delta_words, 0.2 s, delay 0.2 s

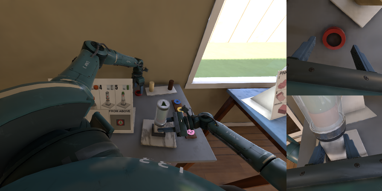R 87 460 279, -94 34 9, 9 0 100, 40. L -38 487 615, 0 100 0, 52 0 -86, 82. Base. Head 43 42. Camera 537, 0 67 74, 100 0 0

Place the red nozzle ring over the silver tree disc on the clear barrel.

R down 3 tipaway 0 close 6 L left 1 down 37 near 1 tipaway 0 B500500500 E500500
